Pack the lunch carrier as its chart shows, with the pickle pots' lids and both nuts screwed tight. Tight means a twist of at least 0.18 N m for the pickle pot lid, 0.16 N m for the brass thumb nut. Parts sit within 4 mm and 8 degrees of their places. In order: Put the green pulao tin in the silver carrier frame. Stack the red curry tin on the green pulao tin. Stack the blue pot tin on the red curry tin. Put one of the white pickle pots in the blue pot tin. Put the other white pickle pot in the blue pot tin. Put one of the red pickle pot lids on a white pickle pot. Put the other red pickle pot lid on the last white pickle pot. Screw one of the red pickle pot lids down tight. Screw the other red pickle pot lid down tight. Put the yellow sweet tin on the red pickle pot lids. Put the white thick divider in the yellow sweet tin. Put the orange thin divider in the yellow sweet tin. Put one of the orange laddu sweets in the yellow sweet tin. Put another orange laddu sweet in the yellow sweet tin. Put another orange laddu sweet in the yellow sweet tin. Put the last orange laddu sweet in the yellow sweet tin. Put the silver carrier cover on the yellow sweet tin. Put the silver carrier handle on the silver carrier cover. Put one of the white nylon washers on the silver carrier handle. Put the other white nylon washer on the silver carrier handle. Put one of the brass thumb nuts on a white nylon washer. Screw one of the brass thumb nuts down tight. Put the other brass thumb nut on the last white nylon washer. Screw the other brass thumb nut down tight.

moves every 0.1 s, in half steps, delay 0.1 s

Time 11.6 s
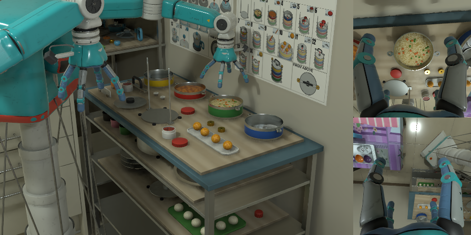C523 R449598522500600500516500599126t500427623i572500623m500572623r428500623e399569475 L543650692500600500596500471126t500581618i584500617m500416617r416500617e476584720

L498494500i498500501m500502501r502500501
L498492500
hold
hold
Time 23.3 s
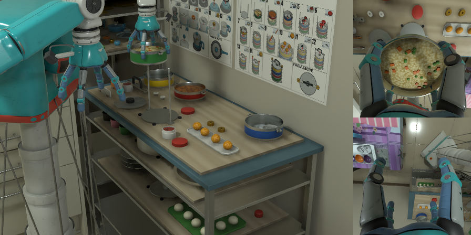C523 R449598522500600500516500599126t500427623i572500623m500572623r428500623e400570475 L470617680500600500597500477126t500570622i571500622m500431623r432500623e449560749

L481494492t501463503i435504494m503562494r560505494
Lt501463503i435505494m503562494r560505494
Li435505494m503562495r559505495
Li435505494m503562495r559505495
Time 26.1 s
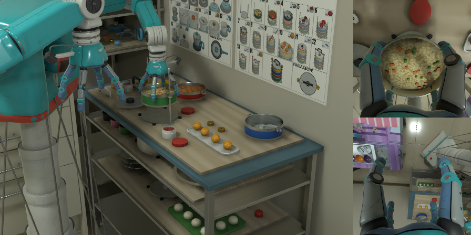C523 R449598522500600500516500599126t500427623i572500623m500572623r428500623e399569475 L481663685500600500597500476126t500570622i571500622m500431623r432500623e456582747

L498538500t501461503i435507494m504558496r557507495
L498524500t501461503i435507494m504558496r557507496
L498516500t501461503i435507494m504558496r557507496
Lt501461503i435507494m504558496r557507496
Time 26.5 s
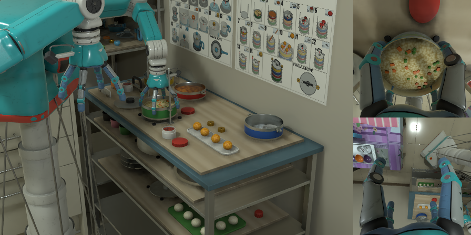C523 R449598522500600500516500599126t500427623i572500623m500572623r428500623e399569475 L481672685500600500597500476126t500570622i571500622m500431623r432500623e457587746

L498498500t501461503i435507494m504558496r557507495
Lt501461503i435507494m504558497r557508496
Lt501461503i435507494m504558497r557508496
L498500500t501471505i450506501m503544502r544506501
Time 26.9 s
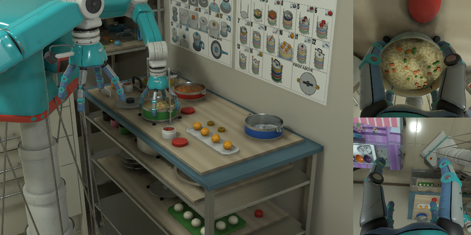C523 R449598522500600500516500599126t500427623i572500623m500572623r428500623e399569475 L481672685500600500597500476126t500570622i571500622m500431623r432500623e457587746

Lt500490503i483502505m501515504r515502504
L498498500t500501500i500500501m500499500r499500500
Lt500502500i502500500m500498500r498500500
L498496500t500503501i502500501m500498501r498500501
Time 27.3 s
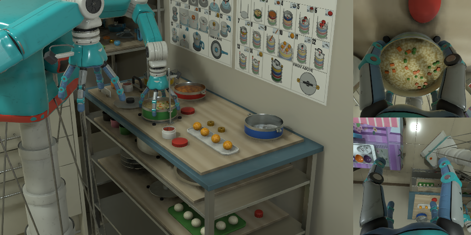C523 R449598522500600500516500599126t500427623i572500623m500572623r428500623e399569475 L481672685500600500597500476126t500572622i574500621m500428622r430500622e457587746

Lt500503500i502500500m500498501r498500501
L498494500t500509495i508500496m500491496r489500495
Lt500509493i508500494m500490494r488500493
L498490500t500508494i508500494m500490493r489500493
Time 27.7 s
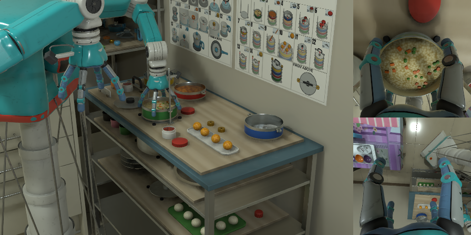C523 R449598522500600500516500599126t500427623i572500623m500572623r428500623e399569475 L481672685500600500597500476126t500579620i580500619m500422620r423500621e457587746

L498474500t500502498i502500498m500496497r496500497
L500452502t500499501m500500499
L500426502i498500502m500502501r502500501
L500408500
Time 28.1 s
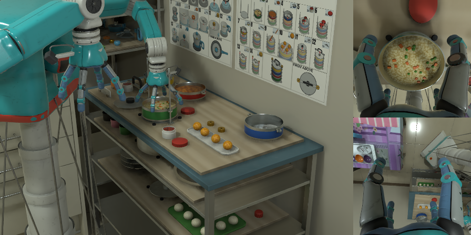C523 R449598522500600500516500599126t500427623i572500623m500572623r428500623e399569475 L481665685501600500597499476126t500584616i584500616m500416616r416500616e455581748

L498398500i499500501
L498394500
L500394500e484444504
L500398500
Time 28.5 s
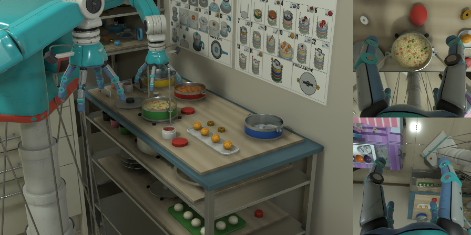C523 R449598522500600500516500599126t500427623i572500623m500572623r428500623e400569475 L481643685501600500597499476126t500583617i583500617m500417617r417500617e452570750

L498412500
L500430504500498500500
L508454517
L517474532500496502500
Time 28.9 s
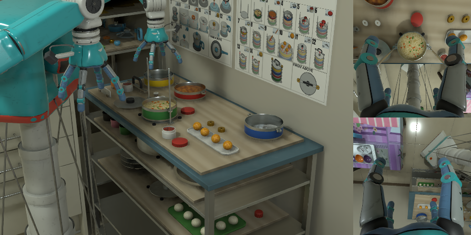C523 R449598522500600500516500599126t500427623i572500623m500572623r428500623e400570475 L481626686501600500597499477126t500583617i583500617m500417617r417500617e448563751

L527486555500494502500
L535492574500494500500
L540494584500492500500
L544496588500492500500
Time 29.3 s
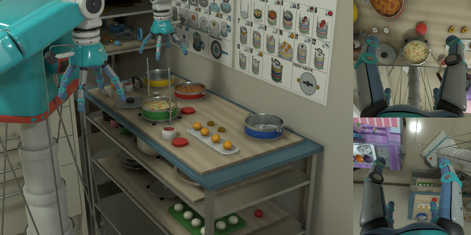C523 R449598522500600500516500599126t500427623i572500623m500572623r428500623e400570475 L488624699500600500598500481126t500583617i583500617m500417617r417500617e441562755

L546504591500492500500
L544518588500492500500
L539538580502492500500
L536556572502492498500
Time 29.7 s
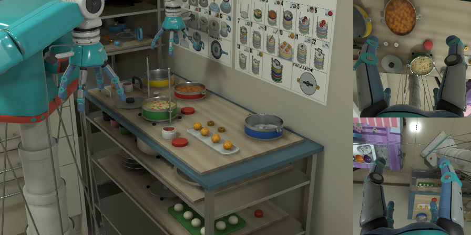C523 R449598522500600500516500599126t500427623i572500623m500572623r428500623e400570475 L498627718499600499599500487126t500583617i583500617m500417617r417500617e438564757

L532568565500494498500e510516499
L530570561500494498500
L529568557
L525566555502496500500
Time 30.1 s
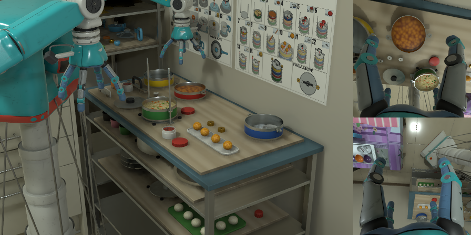C523 R449598522500600500516500599126t500427623i572500623m500572623r428500623e399570475 L506642733500600499600500492126t500583617i583500617m500417617r417500617e441569756

L520552544500496500500
L513534529500496500500
L505514514
L500502504
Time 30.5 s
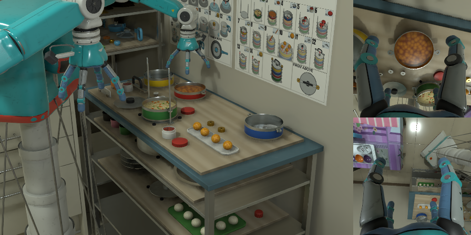C523 R449598522500600500516500599126t500427623i572500623m500572623r428500623e399570475 L510653741499600499600501495126t500583617i583500617m500417617r417500617e444573755

hold
hold
hold
L502512498
L502532496500500498500
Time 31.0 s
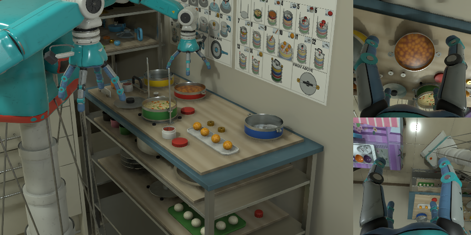C523 R449598522500600500516500599126t500427623i572500623m500572623r428500623e400570475 L510654741500600500600500495126t500583617i583500617m500417617r417500617e444574755

L505554492
L507568493
L505568494
L502560496
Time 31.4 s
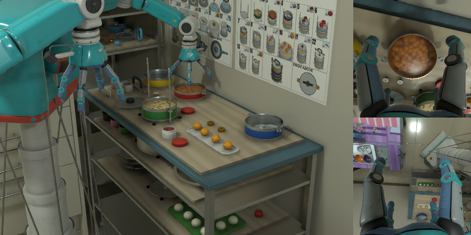C523 R449598522500600500516500599126t500427623i572500623m500572623r428500623e400570475 L512667739500600500600500495126t500583617i583500617m500417617r417500617e448581753

L500546498
L498532500
L498516502
hold
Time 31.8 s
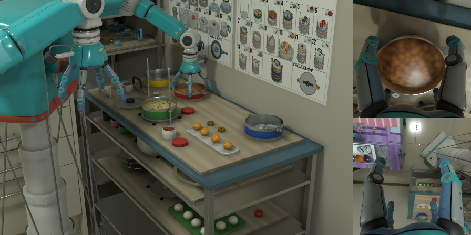C523 R449598522500600500516500599126t500427623i572500623m500572623r428500623e400570475 L512677739500600500600500495126t500583617i583500617m500417617r417500617e450586752

hold
hold
Lt500492505i491500505m500507505r507500505
Lt500488506i487500506m500511506r511500506
Lm500511506r511500506
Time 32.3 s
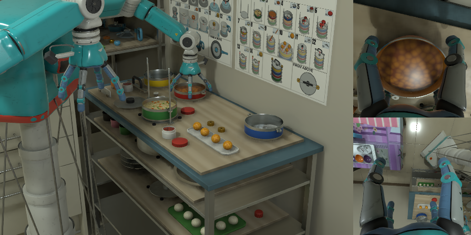C523 R449598522500600500516500599126t500427623i572500623m500572623r428500623e400570475 L512677739500600500600500495126t500580619i580500619m500419619r419500619e450586752

Lt500491503i493500502m500509503r513500503
Li503500499m500499499r505500501
Lt500496501r497500499
L500488500t500494502i472500506m500520506r521500505
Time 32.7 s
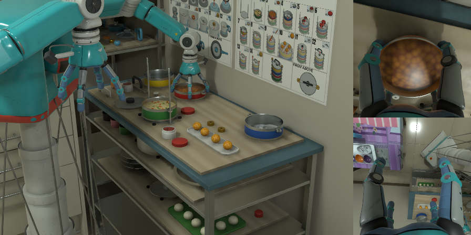C523 R449598522500600500516500599126t500427623i572500623m500572623r428500623e400570475 L512677739500600500600500495126t500570623i576500621m500424620r429500622e450586752

L498470500t500479504i445500504m500547507r547500503
L498458500t500465503i431500495m500566499r567500494
L500452500t500464502i437500495m500562498
L498462500t500464502
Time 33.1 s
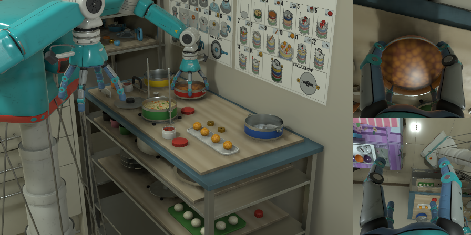C523 R449598522500600500516500599126t500427623i572500623m500572623r428500623e400570475 L512671739500600500600500495125t500568624i570500623m500429622r432500623e449582753

L498478500
L500490500
hold
hold
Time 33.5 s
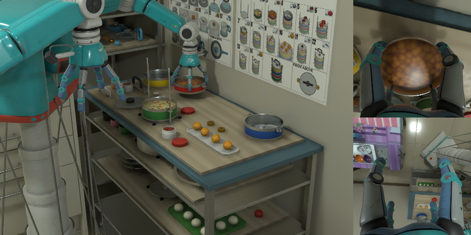C523 R450598522500600500516500599126t500427623i572500623m500572623r428500623e400570475 L512668739500600500600500495126t500568624i570500623m500429622r432500623e448581753

L493478491
L486458483
L480438474502502498500
L475424466502504500500
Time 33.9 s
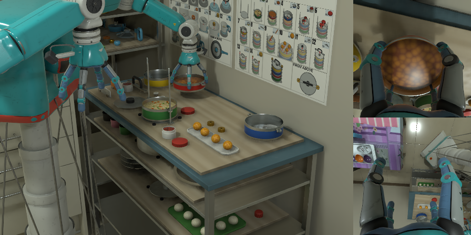C523 R450598522500600500516500599126t500427623i572500623m500572623r428500623e400570475 L510663737500600500600500495126t500568624i570500623m500429622r432500623e446577755

L473416461
L471414461500502500500
L470412459498504500500
L470414459
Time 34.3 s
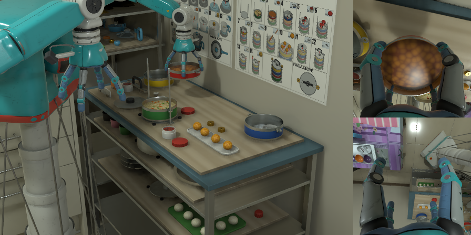C523 R450598522500600500516500599126t500427623i572500623m500572623r428500623e400570475 L504646728501600501600499492126t500568624i570500623m500429622r432500623e440568757

L472414459500504502500e484464501
L470414459
L466420451500504500500i438501495m499561497r563501493
L459432444500506500500i438501495m499561497r563501493
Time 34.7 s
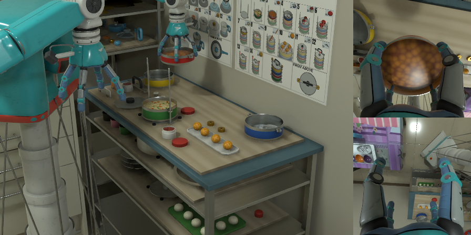C523 R450598522500600500516500599126t500427623i572500623m500572623r428500623e400569475 L498628719500600501599500489126t500568624i570500623m500429622r432500623e436562757

L452454433500506500500i438501495m498561497r563501493
L449474427500506500500i438501495m498561497r563501493
L447488423500506502500i439501495m498561497r563501493
L445494421498506502500i439501495m498561497r563501493
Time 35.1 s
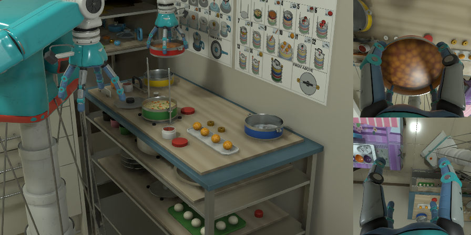C523 R449598522500600500516500599126t500427623i572500623m500572623r428500623e400569475 L487620704501600501599499485126t500568624i570500623m500429622r432500623e438560756

L445498423498508500500i439501495m498561497r563501493
L445498423500508500500t500463502i439501496m498561498r563501494
L447496425500506500500i439501496m498561498r564501494e545498474
L452496431500506500500t500464502i439502495m498561497r564502493e545496472
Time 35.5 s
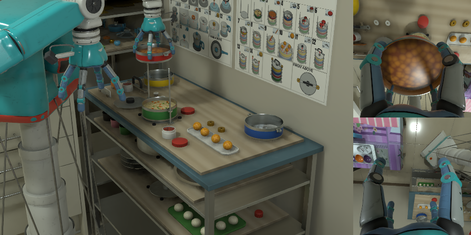C523 R449598522500600500516500599126t500427623i572500623m500572623r428500623e400569475 L475621687501600501598500479126t500568624i570500623m500429622r432500623e446561752

L463496448i439502496m498561497r564502493
L473496465500504502500i439502496m498561497r564502493
L486496483i439502496m497561497r564502493
Li439502496m497561497r564502493
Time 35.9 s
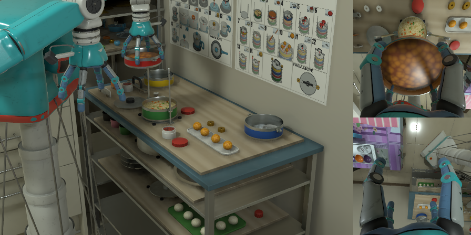C523 R449598522500600500516500599126t500427623i572500623m500572623r428500623e399569475 L468621677500600501597500476126t500568624i570500623m500429622r432500623e452561747

L498494500498500500500i439502496m497561497r564502493
Li440502496m497561497r564502493
Li440502496m497561497r564502493
Lt499463502i440502496m497561497r564502493
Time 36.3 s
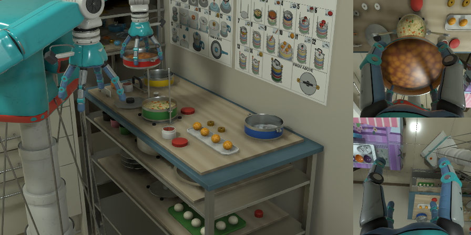C523 R449598522500600500516500599126t500427623i572500623m500572623r428500623e399569475 L468621677500600500597500476126t500568624i570500623m500429622r432500623e452561747

Lt499463502i440502496m497561497r564502493
Lt499464502i440502496m497561497r564502493
L502494502t499464502i440502496m497561497r564502493
L517498512t499464502i440502496m497561497r564502493
L534502523t499463502i440503496m496561497r564503493
L545506530t499463502i440503496m496561497r564503493
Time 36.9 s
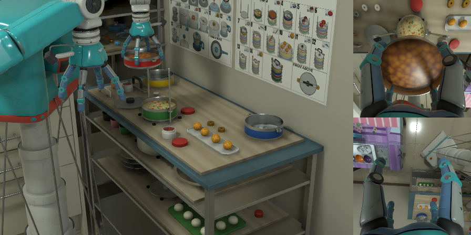C523 R449598522500600500516500599126t500427623i572500623m500572623r428500623e399569475 L470622678500600500597500476126t500568624i570500623m500429622r432500623e451562748

L549508533502502500500t499463502i440503496m496561497r564503493
L540516528t499463502i441503496m496561497r564503493
L528522519t499463502i441503496m496561497r564503493
L513526509500500498500t499463502i441503496m496561497r564503493
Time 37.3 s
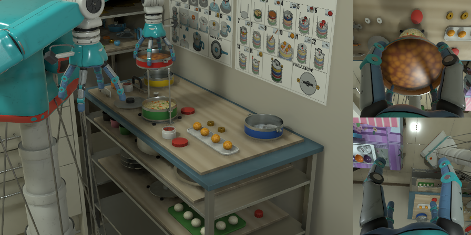C523 R450598522500600500516500599126t500427623i572500623m500572623r428500623e399569475 L480626685500600501597501475126t500568624i570500623m500429622r432500623e450564750

L502526502t499463502i441503497m496561498r564503493
L498520500t499463502i441503497m496561498r564503493
L498518500t499463502i441503497m496561498r564503493
L498530500t499463502i441503497m496561498r565503493
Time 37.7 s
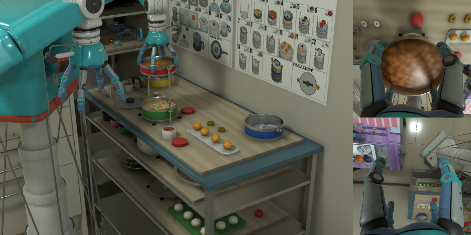C523 R449598522500600500516500599126t500427623i572500623m500572623r428500623e399569475 L482632685500600501597500475126t500568624i570500623m500429622r432500623e451567750

L498544500t499463502i442503497m496561498r565503493
L498558500t499463502i442503497m496561498r565503493
L498570500t499463502i442503497m496561498r565503493e515530491
L498574502t499463502i442503497m496561498r565503493e513534493
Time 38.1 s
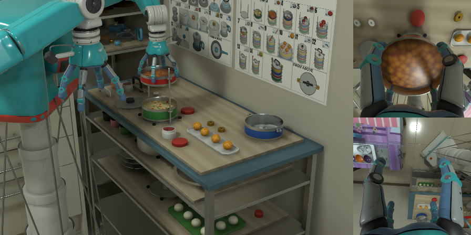C523 R449598522500600500516500599126t500427623i572500623m500572623r428500623e399569475 L481644685500600501597500475126t500568624i570500623m500429622r432500623e453573749

L498570502t499463502i442503497m496561497r565503492e513538491
L498554500t499463502i442503497m496561497r565503492e511532493
L500536500t499463502i442503497m496561497r565503492e509520495
L498524500t499463502i442503497m496561497r565503492e504512496
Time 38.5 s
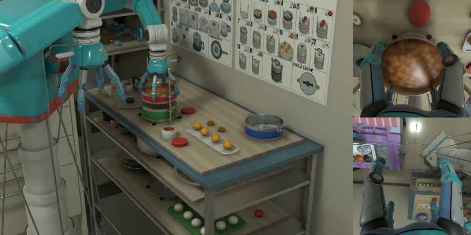C523 R450598522500600500516500599126t500427623i572500623m500572623r428500623e400570475 L482660685500600501597500476126t500568624i570500623m500429622r432500623e456580747

L498516500t499463502i443503497m496561497r565503492
Lt499463502i443503498m495561498r565503493
L498498502t499463502i443503498m495561498r565503493
Lt499463502i443503498m495561498r565503493
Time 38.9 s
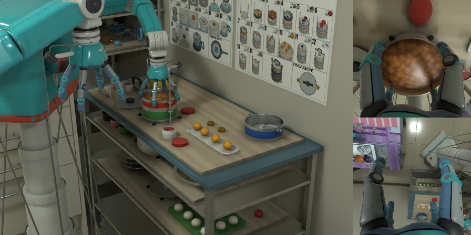C523 R449598522500600500516500599126t500427623i572500623m500572623r428500623e399569475 L482663685500600500597500475126t500568624i570500623m500429622r432500623e456581747

Lt499463502i443504498m495561498r565503493
L498500502t499472504i457503502m497546503r550503500
Lt500491502i485501504m499516504r517501504
L500498502t500501500i501500500m500499500r499500500
Lt500502500i502500500m500498500r498500500
L498496500t500503500i503500500m500498500r498500500
L498494500t500503500i503500500m500498500r498500500
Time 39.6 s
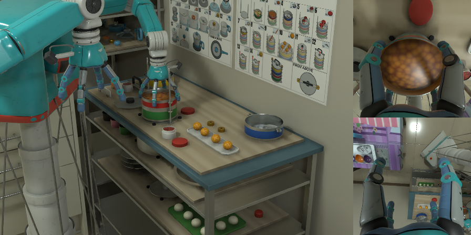C523 R449598522500600500516500599126t500427623i572500623m500572623r428500623e399569475 L482663685500600500597500476126t500571623i573500622m500425621r428500622e456581747

Lt500512493i510500494m500490494r489500494
L500494500t500513492i510500494m500489493r488500493
L500490500t500509495i507500496m500493496r491500495
L500474500t500502499m500498499r497500498
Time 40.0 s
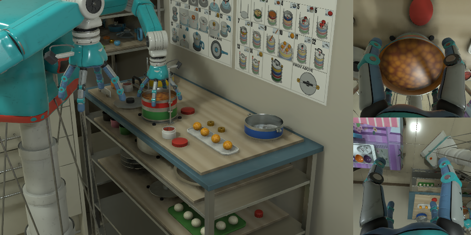C523 R449598522500600500516500599126t500427623i572500623m500572623r428500623e400569475 L482662685500600501597500476126t500583617i582500618m500417617r418500618e456581747

L498452500m500501501
L496426500i499500501m500502501
L498406500i499500500
L498400500
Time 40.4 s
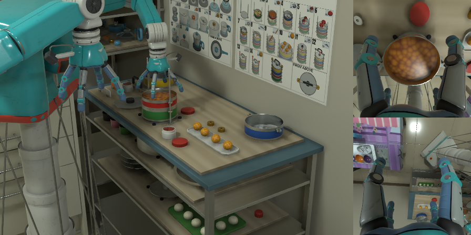C523 R449598522500600500516500599126t500427623i572500623m500572623r428500623e400569475 L482650685501600501597500475126t500583617i583500617m500417617r417500617e453573749

L498396500
L498398500
L500406500
L500426500e490466499
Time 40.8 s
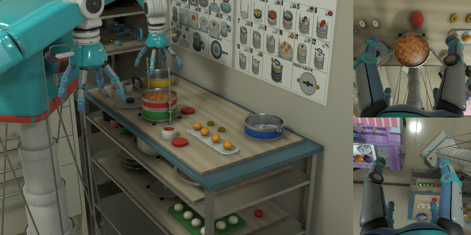C523 R449598522500600500516500599126t500427623i572500623m500572623r428500623e400569475 L481628685501600501597500475126t500583617i583500617m500418617r417500617e450564750

L498448500498500502500
L498472500
L500488500500500500500
L500496500
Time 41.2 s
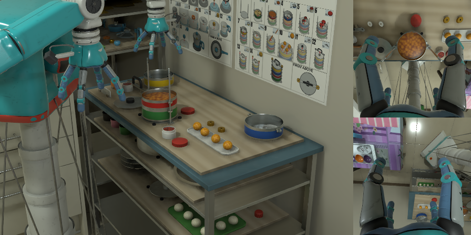C523 R449598522500600500516500599126t500427623i572500623m500572623r428500623e399569475 L481619685500600500597500475126t500583617i583500617m500418617r417500617e448561750

hold
hold
hold
B500500502
B500500508
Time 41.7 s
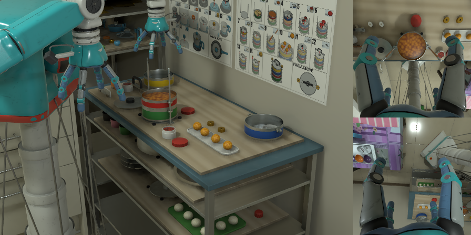C523 R449598522500600500516500599126t500427623i572500623m500572623r428500623e399569475 L481619685500600500597500475126t500583617i583500617m500418617r417500617e449561750

B500500517
B499500527
R498496502 L496496502 B499501535
B499502542
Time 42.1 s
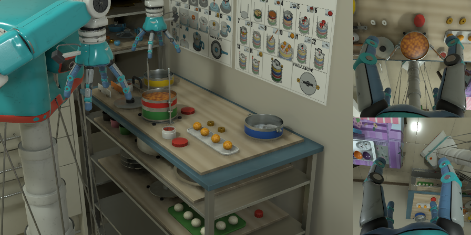C523 R455598525500600500510500599126t500427623i572500623m500572623r428500623e410569476 L477619690500600500598500481126t500583617i583500617m500418617r417500617e439561754

L500498502 B499503549
B498504557
R498498502 B498506563
B498508567
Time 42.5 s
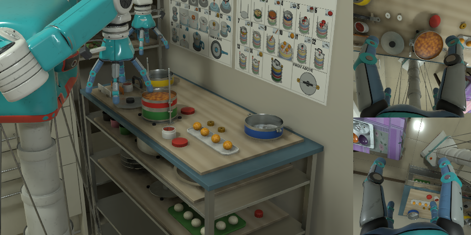C523 R468598536500600500495500600126t500427623i572500623m500572623r428500623e432570481 L465619702500600500600500496126t500583617i583500617m500418617r417500617e416561759

R502498502 B498509572
L502498502 B498511577
B497513580
B496515577
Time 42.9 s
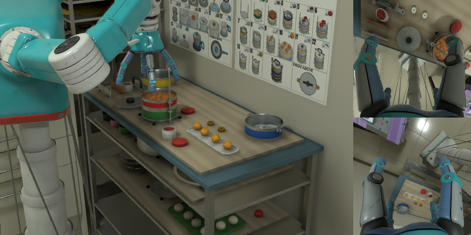C523 R485598556500600500473500596126t500427623i572500623m500572623r428500623e464570494 L445619717500600500598500519126t500583617i583500617m500418617r417500617e383561761

B496519576
B495521580
L498498502 B495524576
B495526573
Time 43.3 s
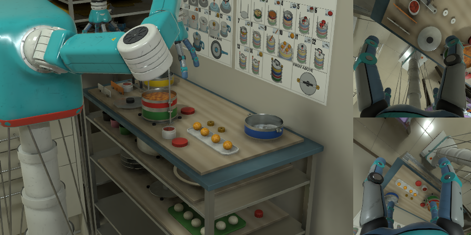C523 R498598580500600500451500587126t500427623i572500623m500572623r428500623e492570515 L421619727500600500591500541126t500583617i583500617m500418617r417500617e350561755

B495529570
B495532567
B496533567
B497535565
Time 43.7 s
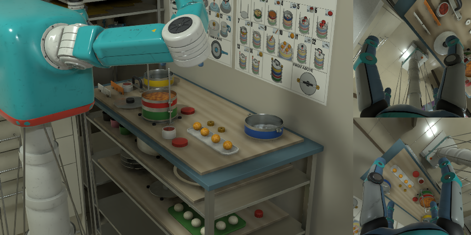C523 R504598602500600500434500575126t500427623i572500623m500572623r428500623e511570536 L399619730500600500581500559126t500583617i583500617m500418617r417500617e325561744

B499537558
B501539553
B502540545
L500498502 B504542533
